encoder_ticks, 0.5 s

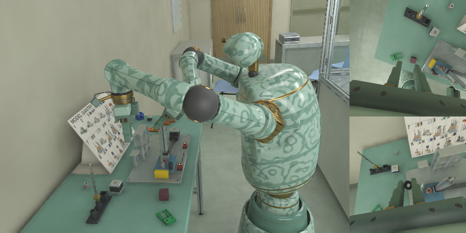R joints 134 -8 -98 97 -138 104 74, 495 116 248, 70 0 -72, 1 -100 0, 17. L joints 145 45 -117 83 -104 121 2, 546 313 298, 1 0 -100, 18 -98 0, 28. Torso joints 215. Base. Camera 234 1140 704, 17 -91 -37, -99 -15 -8
3569,1954,937,3155,482,3234,2889,17,3700,2565,721,2996,862,3420,2073,28,215,0,0,2048

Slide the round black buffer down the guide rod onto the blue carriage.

3560,2022,927,3234,473,3228,2906,16,3700,2565,721,2996,862,3420,2072,28,215,0,0,2048
